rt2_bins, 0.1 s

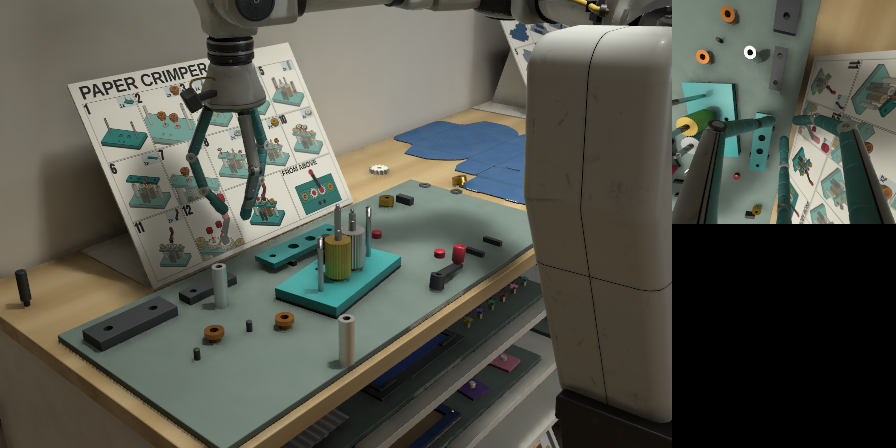R 610 -75 99, 2 0 -100, 96 -29 2, 30, tips 0 -21 199, 18 11 199, -18 11 199. Base. Camera -145 506 485, 64 -66 -40, -72 -69 -1

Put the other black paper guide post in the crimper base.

0 128 127 128 128 129 128 212 128 128 128 128 128 128 128 128 128 128 129 128
